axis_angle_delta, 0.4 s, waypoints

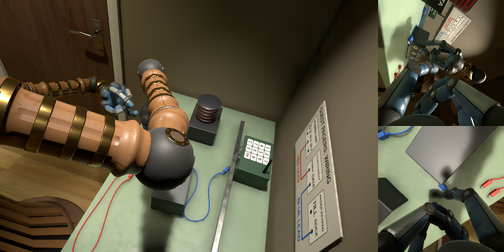R 623 -97 90, 9 -21 -97, -71 67 -22, 0, tips 0 34 115, 22 0 179, 0 -7 139, -22 0 179. L 574 82 119, 27 -94 19, 90 32 28, 0, tips 0 -35 115, 22 0 179, 0 7 139, -22 0 179. Base. Camera 318 -643 832, 42 55 -72, 86 -49 13

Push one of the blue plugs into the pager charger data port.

right position: -0.1 -1.4 -5.6; rotation: 0.70 -0.52 0.50 0.4; thumb: 0.0 0.0 0.7; index: 0.0 0.0 0.0; middle: 0.0 -0.6 -0.8; ring: 0.0 0.0 -0.1
left position: 0.0 0.0 0.0; thumb: 0.0 0.2 0.4; index: 0.0 0.0 0.0; middle: 0.0 0.6 -0.8; ring: 0.0 0.0 0.0
base: 0.0 0.0 0.0
